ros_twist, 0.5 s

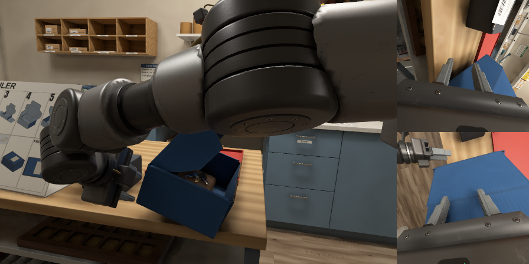R 531 15 269, 31 0 -95, 0 -100 0, 60. L 690 67 64, -7 -82 -57, -5 -57 82, 40. Base. Camera 446 566 298, 20 -96 -20, -98 -21 4

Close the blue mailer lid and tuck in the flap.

right_twist: {linear: {x: -0.055, y: 0.000, z: -0.070}, angular: {x: 0.00, y: -0.12, z: 0.00}}
right_gripper: {position: 0.060}
left_twist: {linear: {x: -0.001, y: 0.000, z: 0.000}, angular: {x: 0.00, y: 0.00, z: 0.00}}
left_gripper: {position: 0.040}
cmd_vel: {linear: {x: 0.000, y: 0.000}, angular: {z: 0.000}}
